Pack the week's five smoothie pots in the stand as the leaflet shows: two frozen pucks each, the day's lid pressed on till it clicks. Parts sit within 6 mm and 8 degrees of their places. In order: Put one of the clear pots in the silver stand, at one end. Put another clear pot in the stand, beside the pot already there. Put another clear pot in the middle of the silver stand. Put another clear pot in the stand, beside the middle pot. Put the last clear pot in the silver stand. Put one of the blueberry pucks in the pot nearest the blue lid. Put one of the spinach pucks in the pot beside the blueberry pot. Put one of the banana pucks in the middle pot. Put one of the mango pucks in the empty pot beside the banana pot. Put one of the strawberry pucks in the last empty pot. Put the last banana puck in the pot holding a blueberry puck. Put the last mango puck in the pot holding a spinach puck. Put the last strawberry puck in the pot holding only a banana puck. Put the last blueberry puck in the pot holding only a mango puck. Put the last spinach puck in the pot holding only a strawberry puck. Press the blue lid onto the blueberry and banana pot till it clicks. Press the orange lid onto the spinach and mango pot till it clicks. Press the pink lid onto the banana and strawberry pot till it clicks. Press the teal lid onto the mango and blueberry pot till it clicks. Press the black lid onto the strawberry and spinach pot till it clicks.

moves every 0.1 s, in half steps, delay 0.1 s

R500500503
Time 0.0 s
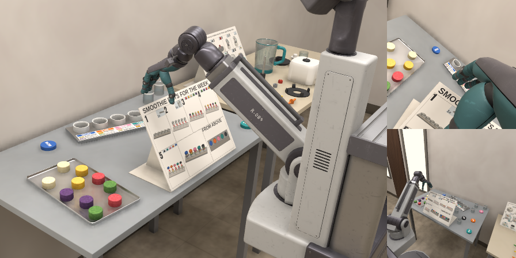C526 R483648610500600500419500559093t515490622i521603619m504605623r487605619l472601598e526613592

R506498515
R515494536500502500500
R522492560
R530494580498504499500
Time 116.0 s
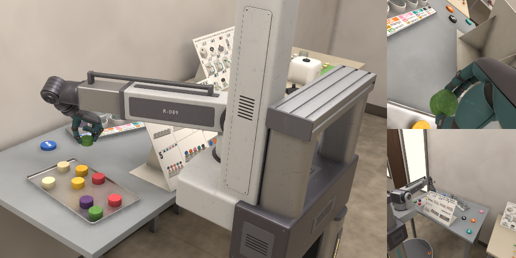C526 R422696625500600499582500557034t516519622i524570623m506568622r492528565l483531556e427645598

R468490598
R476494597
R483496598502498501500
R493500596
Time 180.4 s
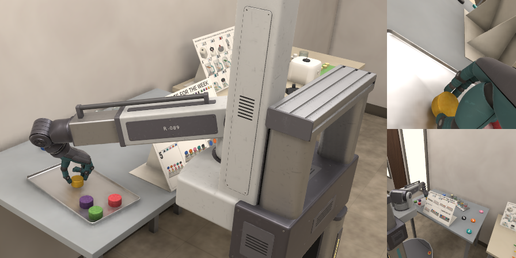C526 R420719596500600500579500562034t515520622i524569623m506570623r492528568l483530559e424664574

R498422530
R494440557500502500500r500501498l500501499
R489458579
R485470589
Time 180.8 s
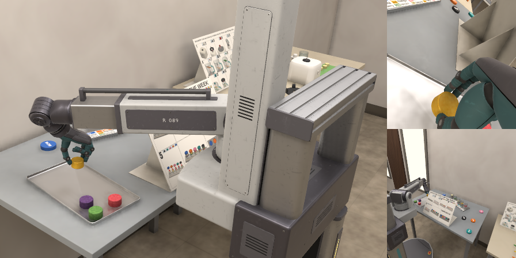C526 R419703603500600500579500561034t515520622i524569623m506570623r492528566l484531557e424651580

R484476594r499501498
R485478597502502501500
R487480596
R495480597
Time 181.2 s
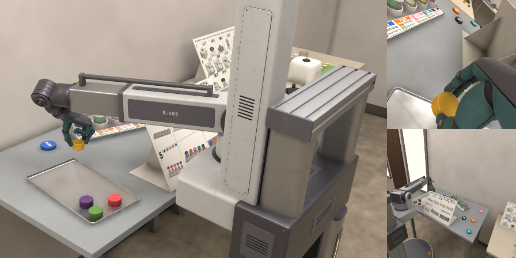C526 R416697622500600499580501560034t515520622i524569623m506570623r492529564l483532556e420646597

R499482595
R499488598
R499494601501502498500
R501500602
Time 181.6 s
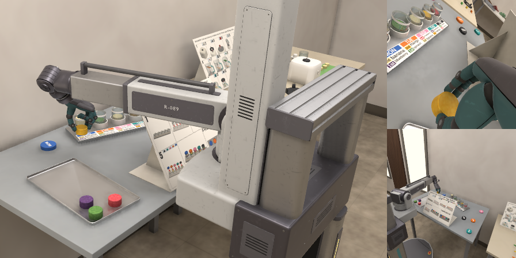C526 R415694643500600499580501560034t515520622i524569623m506570623r492529564l483532556e418643614

R503502599
R507502594
R509500599
R509500599
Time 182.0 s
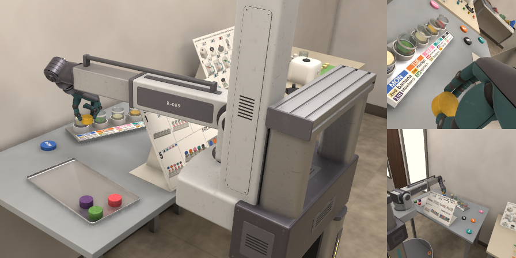C526 R416694664500600499580500559034t515520622i524569623m506570623r492529564l483532556e417643633

R509500599502500501500
R509502596
R507504594
R507504594
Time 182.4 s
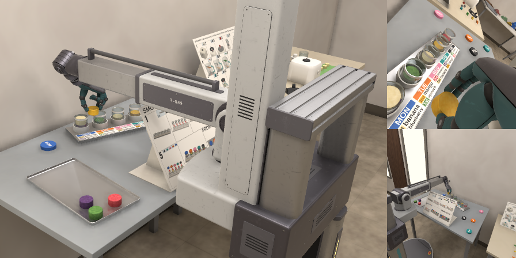C526 R418694685500600499581500559034t515520622i524569623m506570623r492529564l483532556e418643652

R505512590
R502526585502502501500
R500536562
R500536531
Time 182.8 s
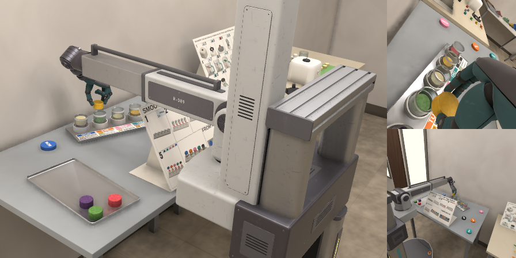C526 R419697704500600499581501559034t515520622i524569623m506570623r492529564l483532556e418646670

R499526507
R500512500
hold
hold
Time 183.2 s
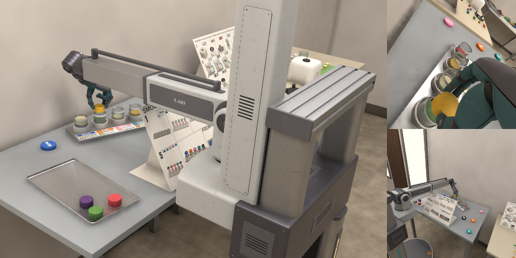C526 R418702708500600500581500559034t515520622i524569623m506570623r492529564l483532556e417651673

R499500502
R497504503
R497508503501500498500
R499510502
